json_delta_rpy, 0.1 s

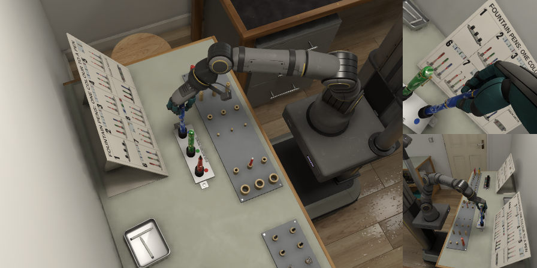R 563 -91 1036, 0 -4 -100, 100 0 0, 10, tips 14 28 105, 18 50 105, 3 51 105. Base. Camera 776 476 2148, -19 -39 -90, -92 38 3

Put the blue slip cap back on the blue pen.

{"arm": {"position": {"x": -0.3, "y": 0.4, "z": -1.3}, "grip": 0.00}}
